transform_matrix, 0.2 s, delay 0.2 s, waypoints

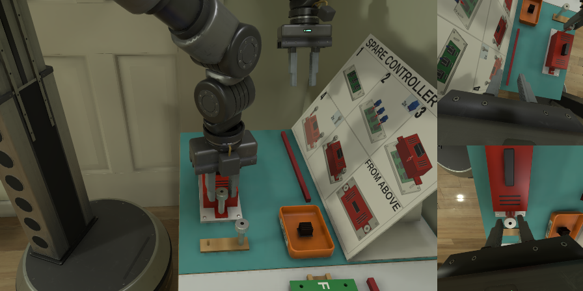R 544 -194 871, 0 0 -100, 82 57 0, 31. L 643 95 983, 17 -40 -90, -92 -38 0, 33. Base. Camera 683 -672 1354, -24 76 -60, 95 31 2
right matrix: -0.569 0.822 -0.001 0.544 0.822 0.569 -0.002 -0.194 -0.001 -0.002 -1.000 0.871; gripper: 0.031
left matrix: 0.342 -0.925 0.165 0.643 -0.832 -0.380 -0.403 0.095 0.436 0.001 -0.900 0.983; gripper: 0.033
base: 0.000 0.000 0.000

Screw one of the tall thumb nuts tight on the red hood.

right matrix: -0.658 0.753 -0.001 0.543 0.753 0.658 -0.002 -0.194 -0.001 -0.002 -1.000 0.871; gripper: 0.000
left matrix: 0.343 -0.925 0.166 0.643 -0.833 -0.381 -0.401 0.095 0.434 -0.001 -0.901 0.983
base: 0.000 0.000 0.001
